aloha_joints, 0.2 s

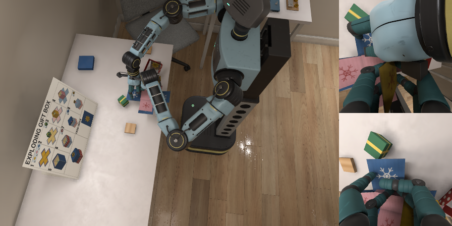R joints 83 -5 -108 54 105 -62 145, 495 104 868, -7 24 -97, 0 -97 -24, 15, tips 19 -49 131, 19 -18 103, -19 10 131, -19 -10 131. L joints 49 45 -60 117 -114 79 -29, 435 87 929, 14 -34 -93, -5 -94 33, 0, tips 19 5 128, 19 -5 129, -19 -4 130, -19 7 130. Torso joints 729. Base. Camera 270 706 2118, 2 -37 -93, -99 -12 2
[0.852, 0.792, -1.046, 2.049, -1.987, 1.385, -0.514, 0.00, 0.019, 0.005, 0.128, 0.019, -0.005, 0.129, -0.019, -0.004, 0.130, -0.019, 0.007, 0.130, 1.442, -0.088, -1.877, 0.943, 1.841, -1.085, 2.522, 0.13, 0.019, -0.049, 0.131, 0.019, -0.018, 0.103, -0.019, 0.010, 0.131, -0.019, -0.010, 0.131, 0.729, 0.000, 0.000, 0.000]

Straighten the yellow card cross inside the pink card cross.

[0.849, 0.790, -1.047, 2.042, -1.984, 1.381, -0.519, 0.00, 0.018, -0.011, 0.120, 0.020, 0.025, 0.106, -0.018, 0.026, 0.110, -0.018, -0.032, 0.094, 1.441, -0.089, -1.877, 0.942, 1.841, -1.084, 2.522, 0.13, 0.019, -0.049, 0.131, 0.019, -0.018, 0.102, -0.019, 0.011, 0.131, -0.019, -0.009, 0.131, 0.729, 0.000, 0.000, 0.000]
